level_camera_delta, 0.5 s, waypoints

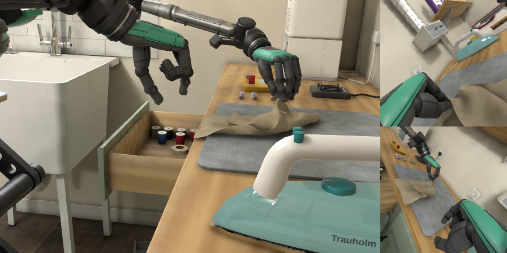R -27 161 686, 23 97 10, 87 -25 43, 18, tips 15 24 124, 15 69 125, 6 43 74, -10 40 66, -21 39 60. L 212 219 921, 22 88 -42, -40 48 78, 0, tips 17 -41 125, 16 -54 126, 5 -43 124, -13 -47 122, -28 -49 109. Camera 471, 1 31 95, 100 -3 0

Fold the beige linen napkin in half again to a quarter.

R500500500500500500499t500500500i500500500m500500499r500500500l500500500 L459468483516500508501t500476489i504518493m500502498r500499500
